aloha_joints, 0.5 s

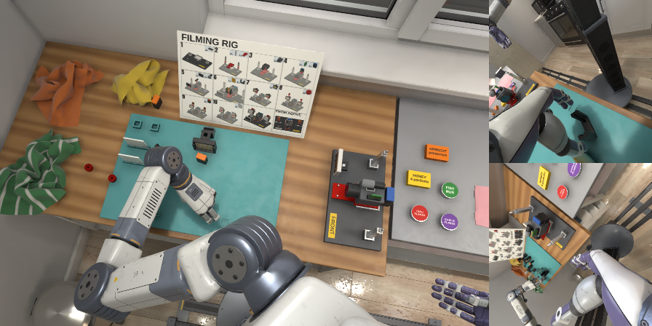R joints 39 64 -60 111 -58 65 -100, 365 -130 278, -47 88 4, 19 15 -97, 96, tips 15 -12 123, 21 106 124, 4 106 125, -13 107 122, -28 104 102. L joints -55 22 47 111 83 -95 -115, 83 432 88, 0 0 -100, -12 99 0, 74, tips 15 -2 125, 24 -91 126, 7 -91 125, -10 -40 66, -21 -39 60. Torso joints 903. Base. Camera 38 188 1139, 21 23 -95, 74 -68 0
[-0.959, 0.382, 0.820, 1.940, 1.443, -1.660, -2.005, 0.77, 0.015, -0.002, 0.125, 0.024, -0.091, 0.126, 0.007, -0.091, 0.125, -0.010, -0.040, 0.066, -0.021, -0.039, 0.060, 0.680, 1.125, -1.042, 1.939, -1.012, 1.132, -1.744, 1.00, 0.015, -0.012, 0.123, 0.021, 0.106, 0.124, 0.004, 0.106, 0.125, -0.013, 0.107, 0.122, -0.028, 0.104, 0.102, 0.903, 0.000, 0.000, 0.000]

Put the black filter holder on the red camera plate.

[-0.931, 0.375, 0.768, 1.877, 1.405, -1.622, -2.048, 0.77, 0.015, -0.002, 0.125, 0.024, -0.090, 0.125, 0.007, -0.091, 0.125, -0.010, -0.040, 0.066, -0.022, -0.039, 0.059, 0.680, 1.125, -1.042, 1.939, -1.012, 1.132, -1.744, 1.00, 0.015, -0.012, 0.123, 0.021, 0.106, 0.124, 0.004, 0.106, 0.125, -0.013, 0.107, 0.122, -0.028, 0.104, 0.102, 0.903, 0.000, 0.000, 0.000]
